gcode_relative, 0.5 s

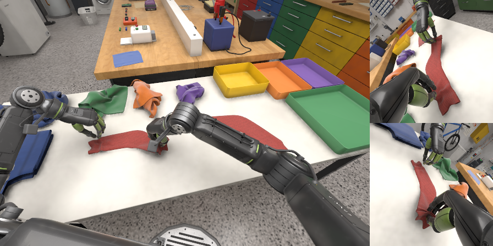R 396 173 58, 0 0 -100, 44 90 0, 4, tips 16 40 122, 21 58 124, 4 60 124, -12 57 122, -28 59 109. L 384 429 57, 0 0 -100, -47 88 0, 1, tips 15 -41 123, 21 -57 126, 4 -57 125, -13 -58 122, -28 -59 110. Base. Head 11 49. Camera 98 19 547, 64 13 -76, 20 -98 0

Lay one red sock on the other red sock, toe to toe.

T1 G91 G1 X0.0 Y0.0 Z0.0 A0.0 B0.0 C0.0 S1.0
T2 G91 G1 X-8.4 Y3.8 Z-27.6 A0.0 B0.0 C-0.6 S37.2
T2 M100 (thumb) 0.1 21.8 0.5
T2 M100 (index) -0.2 -21.4 -0.2
T2 M100 (middle) -0.1 -21.1 -0.1
T2 M100 (ring) -0.4 -18.5 0.1
T2 M100 (little) 0.9 -21.2 -0.8
